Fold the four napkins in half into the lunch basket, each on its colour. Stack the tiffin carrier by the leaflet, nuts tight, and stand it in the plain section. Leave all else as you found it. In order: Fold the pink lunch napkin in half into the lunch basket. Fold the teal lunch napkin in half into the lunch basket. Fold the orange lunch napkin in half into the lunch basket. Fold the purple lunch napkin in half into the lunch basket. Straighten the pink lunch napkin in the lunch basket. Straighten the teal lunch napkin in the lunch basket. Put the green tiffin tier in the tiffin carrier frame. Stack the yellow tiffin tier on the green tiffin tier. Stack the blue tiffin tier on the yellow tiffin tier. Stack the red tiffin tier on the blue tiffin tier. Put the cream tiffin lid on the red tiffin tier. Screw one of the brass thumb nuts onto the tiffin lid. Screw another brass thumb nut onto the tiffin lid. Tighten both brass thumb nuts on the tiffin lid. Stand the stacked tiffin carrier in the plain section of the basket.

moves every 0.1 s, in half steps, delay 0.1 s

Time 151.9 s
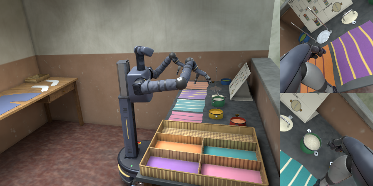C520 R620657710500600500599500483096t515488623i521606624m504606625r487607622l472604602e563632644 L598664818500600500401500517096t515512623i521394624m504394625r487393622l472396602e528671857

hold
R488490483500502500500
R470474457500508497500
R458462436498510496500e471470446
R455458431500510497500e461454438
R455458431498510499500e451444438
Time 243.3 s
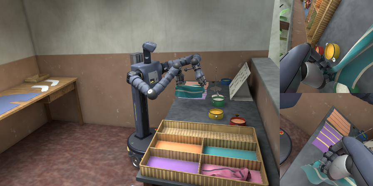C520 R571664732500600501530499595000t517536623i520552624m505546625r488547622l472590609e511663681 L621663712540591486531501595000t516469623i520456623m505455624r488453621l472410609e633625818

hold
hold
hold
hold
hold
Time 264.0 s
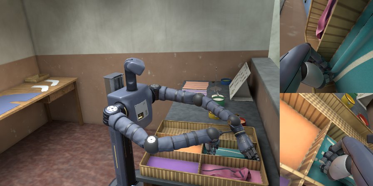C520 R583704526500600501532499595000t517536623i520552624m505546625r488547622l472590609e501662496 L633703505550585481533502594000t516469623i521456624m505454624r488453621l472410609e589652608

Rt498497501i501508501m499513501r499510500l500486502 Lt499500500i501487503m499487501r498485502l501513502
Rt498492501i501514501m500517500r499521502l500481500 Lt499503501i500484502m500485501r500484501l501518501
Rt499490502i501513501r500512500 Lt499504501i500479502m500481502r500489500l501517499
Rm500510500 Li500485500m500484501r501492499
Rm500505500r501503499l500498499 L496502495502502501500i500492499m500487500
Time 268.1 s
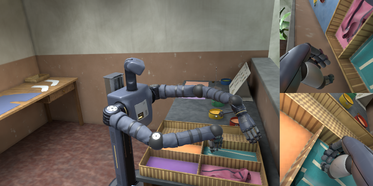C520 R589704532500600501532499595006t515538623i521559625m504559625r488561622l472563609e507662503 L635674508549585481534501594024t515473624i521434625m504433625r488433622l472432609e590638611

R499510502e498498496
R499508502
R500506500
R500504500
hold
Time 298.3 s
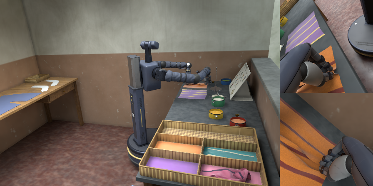C520 R668709848500600501531499595000t516533623i521543623m504548624r488547621l472549609e618662759 L616708862500600498532502595000t514468625i521453624m504452626r487453622l473451609e554657911

hold
L500506500502500501500
Li499505498
Rt500509498i499497499m501497499 Lt502481494i499507497m500506497
Rt500510497 Lt502480494
Ri499496498m501496499
Li499507497
hold
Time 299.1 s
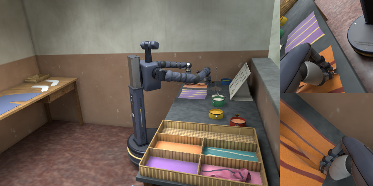C520 R668709848501600501531499595000t516534623i520542623m505546625r488547621l472549609e618662759 L616708862500600499532502595000t515467625i521453624m503452626r487453622l473451609e555657911

Rt500510497
hold
R501500498 L502502501
R501494498 L502496501
R501488498 L500490500
R500484500 L500484500
R499482502t501510497e504486498 L499482502
R499482502e504484498 L499482502
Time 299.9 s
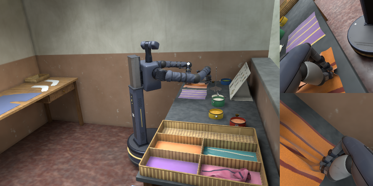C520 R668707848500600501532499595000t515534623i520542622m505545625r488547621l472549609e618661759 L616706862499600498532502595000t514467625i521453624m503452626r487453622l473451609e555656911

R500482500 L500482500
R500484500 L501482498
R498484499 L501482498
R500484500 L500482500
R501486498 L500486500
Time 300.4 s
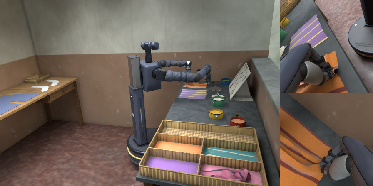C520 R668702848500600501531499595000t515534623i520542622m505544625r488547621l472549609e619658758 L616702862499600498532502595000t514467625i521453624m503452626r487453622l473451609e555654912

hold
hold
hold
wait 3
L498502499
hold
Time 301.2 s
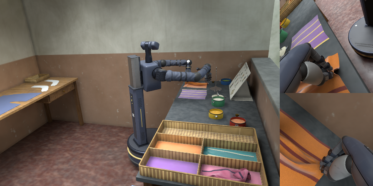C520 R668700848500600501531499595000t515534623i520542622m505544625r488547621l472549609e619658758 L616700862499600498532502595000t514467625i521453624m503452626r487453622l473451609e555653912

hold
hold
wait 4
R498484499499500494500 L497482500e500484503
R498466499497500490500 L497464500
R498456499497500488500 L497456498
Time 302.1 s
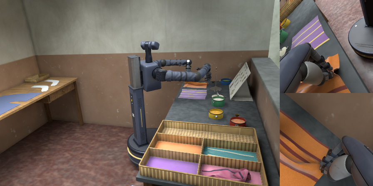C520 R668698848503600501531499595000t515534623i521542623m505544625r488547621l472549609e619657758 L616698862499600498532502595000t515467625i521453624m503452626r487453622l473451609e555652912

R497456500495500486500 L498458496
R497460500495500486500 L500458500
R498458499496500489500 L500458500
R498460496496500489500 L498458499
R497458498497500488500 L498458496
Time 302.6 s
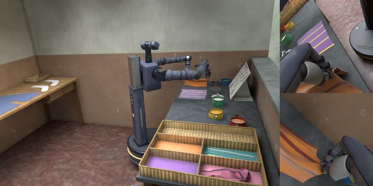C520 R668687848514599497531499595000t515534623i521542623m505544625r488547621l472549609e620651756 L615686862499600498532502595000t515467625i521453624m503452626r487453622l473451609e555647912

R497460498497500488500 L498458496e502474497
R497460498495500486500 L498458496e501472498
R497462498494500488500 L498458499
R497460498496500489500 L498460499
R497460500497500488500 L498460499
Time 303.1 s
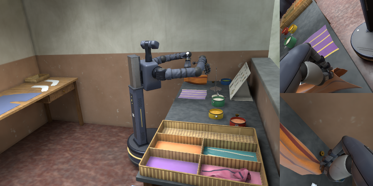C520 R668676847526596493531499595000t515534623i521542623m505544625r488547621l472549609e620644755 L615675861499600498532502595000t515467625i521453625m503452626r487453622l473451609e555641912

R498458499497500488500 L498458499
R497458498494500488500 L497458498
R497458498494500488500 L498458496
R497460500497500488500 L498458496
R497464500497500488500 L500462497
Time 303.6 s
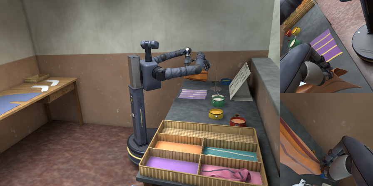C520 R668665846537592489531499595000t515534623i521542623m505544625r488547621l472549609e620638755 L615664861499600498532502595000t515467625i521453625m503452626r487453622l473451609e556636911

R498476499 L501476498e499482494
Re499490502
R500500500 L499500502
hold
hold
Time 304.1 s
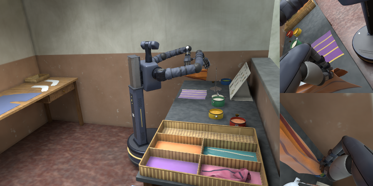C520 R667661846540591488531499595000t515534623i521542623m505544625r488547621l472549609e620635755 L615660860499600498532502595000t515467625i521453625m503452626r487453622l473451609e556633910

hold
hold
hold
hold
hold
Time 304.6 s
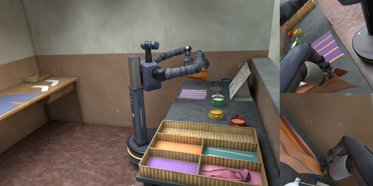C520 R667661846540591488531499595000t515534623i521542623m505544625r488547621l472549609e620635755 L614660860499600498532502595000t515467625i521453625m503452626r487453622l473451609e556633910

hold
hold
hold
hold
R486498492500492500500 L488498476500492500500
R474498485500482500500 L475498454500482500500
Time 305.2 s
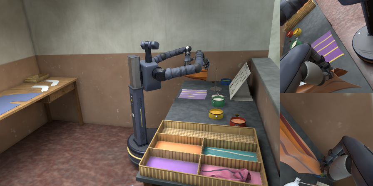C520 R667661846540591488531499595000t515534623i521542623m505544625r488547621l472549609e620635755 L614660860499600498532502595000t515467625i521453625m503452626r487453622l473451609e556633910

R468498479500478500500 L469498442500480500500
R468498479500478500500 L472498441500478500500
R470498480500478500500 L472502444500478500500
R470498483500478500500 L471502446498478499500e486492512
R469498482500478500500 L471500446498478499500e488488509
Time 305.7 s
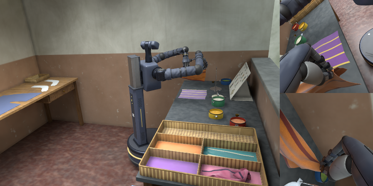C520 R660660842542590496513499599000t515534623i521542623m505544625r488547621l472549609e620637746 L607660846500600499514501599000t514467625i521453625m503452626r487453622l473451609e553633913

R467498480499480502500 L471498443498480499500e492486504
R469496482499480502500 L471496443499480502500
R470498483499478502500 L469496444499478502500
R470496483500478500500e494502471 L471496446500478500500
R469496482500478500500e494500471 L471498446498480499500
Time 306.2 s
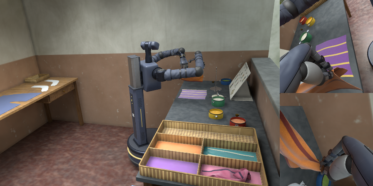C520 R652660837542591504493499600000t515534623i521542623m505544625r488547621l472549609e619640738 L600659831500600499494501600000t514467625i521453625m503452626r487453622l473451609e551629914

R469496482502480501500 L469496444498480499500
R469500482500480503500 L469496444500478500500
R469502482499478502500 L472498444500478500500
R472498484500480500500 L477498448500480500500
R483498490500488500500 L484498468500488500500
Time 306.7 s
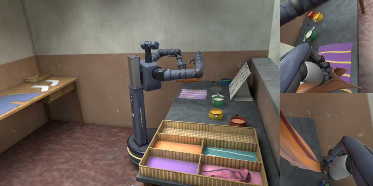C520 R643659833540591512473499596000t515534623i521542623m505544625r488547621l472549609e617641731 L592659816500600499475501597000t514467625i521453625m503452626r487453622l473451609e552621911

hold
L499500502
L500500503497500500500
L500500500
L500500497500500500500
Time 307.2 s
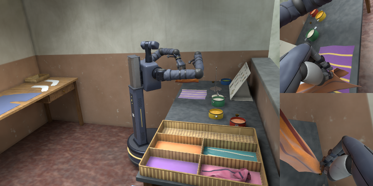C520 R641659832540591514468499595000t515534623i521542623m505544625r488547621l472549609e617642730 L590659812500600498470502595000t514467625i521453625m503452626r487453622l473451609e552618909

hold
hold
L500500503 B500500499
B500500496
B501500491
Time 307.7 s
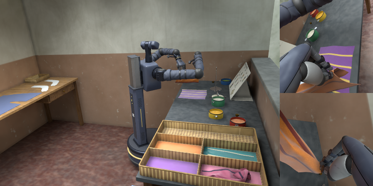C520 R641659831540591514468499595000t515534623i521542623m505544625r488547621l472549609e617642730 L590659812500600498470502595000t514467625i521453625m503452626r487453622l473451609e553618909

B501500485
B500500479
R500500497 L500500497 B500500474
B500500471
B500500466
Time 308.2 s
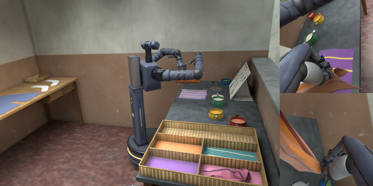C520 R643659823540591512474499597000t515534623i521542623m505544625r488547621l472549609e613642723 L591659807500600498475502597000t514467625i521453625m503452626r487453622l473451609e559619905

R501500498 B500500461
B501500457
B501500452
B501500447
B500500444
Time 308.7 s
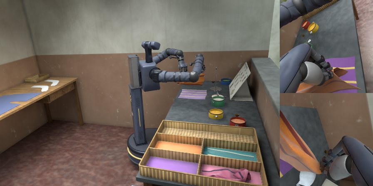C520 R645659801542591506489499599000t515534623i521542623m505544625r488547621l472549609e600642707 L591659793500600498490502599000t514467625i521453625m503452626r487453622l473451609e575618895

B500500441
R498500499 L498500499 B501500437
B501500433
L501500498 B501500429
B501500427
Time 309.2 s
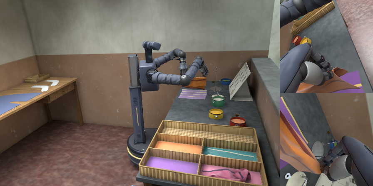C520 R641659768542591496512499599000t515534623i521542623m505544625r488547621l472549609e576642686 L587659772499600498513502599000t514467625i521453625m503452626r487453622l473451609e595618876

R498498499 B501500425
B501500422
B501500420
B501500417
B501501416
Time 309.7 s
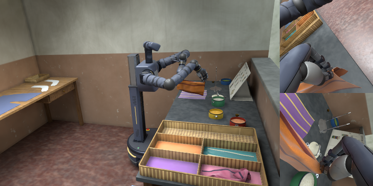C520 R627659728539591484539499592000t515534623i521542623m505544625r488547621l472549609e541642669 L576659748499600498541502591000t515467625i521453625m503452626r487453622l473451609e613618845

B501501415
B501501414
B501501412
B501501412
L497500500 B501501412
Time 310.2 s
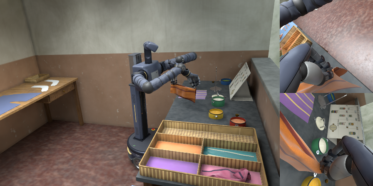C520 R598659692532591473567499575000t515534623i521542623m505544625r488547621l472549609e498642662 L557659726498600499567502574000t515467625i521453625m503452626r487453622l473451609e622618807

B501501412
B501501413
B501501414
B501501414
B501501415
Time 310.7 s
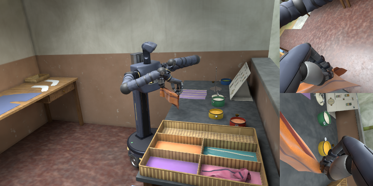C520 R559659665522591464587499549000t515534623i521542623m505544625r488547621l472549609e455642670 L530659712498600499588502548000t515467625i521453625m503452626r487453622l473451609e618618767

B501501417
B502501420
B502501422
B501502423
B501502425
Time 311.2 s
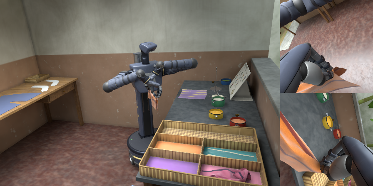C520 R516659654510591459598499521000t515535623i521542623m505544625r488547621l472549609e418642689 L502659706498600500598502519000t515467625i521453625m503453626r487453622l473451609e603618732

B501502430
L502498501 B501502433
B501502436
B502502440
B502502443
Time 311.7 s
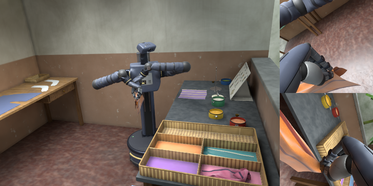C520 R477659655499591458600499494000t515535623i521542623m505544625r488547621l472549609e392642715 L478659709498600500600502493000t515467625i521453625m503453626r487453622l473451609e582618708

B502502447
B502502451
L502500501 B502502456
R503500500 B501502459
B501502464
